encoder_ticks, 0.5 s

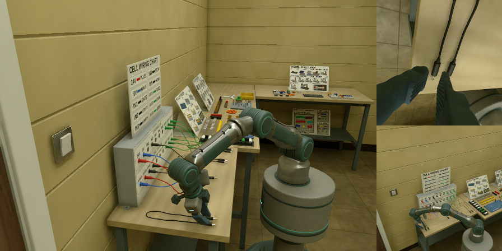R joints -60 54 55 -1 98 -124, 345 526 54, -21 -39 -90, 10 -92 38, 19. Torso joints 28. Base. Camera 125 1365 716, 30 -89 -34, -95 -32 0
1370,2662,2669,2034,3159,641,19,28,0,0,2048

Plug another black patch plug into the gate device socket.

1377,2652,2729,2029,3110,630,19,28,0,0,2048
